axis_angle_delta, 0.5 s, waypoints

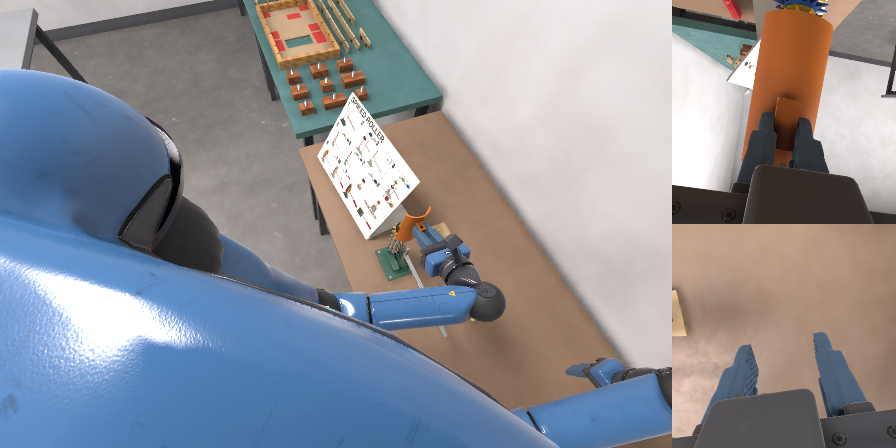R 351 -451 1004, 9 -6 -99, -50 -86 0, 50. L 464 12 1088, 58 71 -41, -77 64 0, 17. Base. Camera 84 32 1746, 39 23 -89, 51 -86 0

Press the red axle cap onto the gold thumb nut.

right position: 0.0 0.0 0.0
left position: 0.1 0.0 -8.2; rotation: -0.53 -0.22 -0.82 0.1; gripper: 1.0
base: 0.0 0.0 0.0
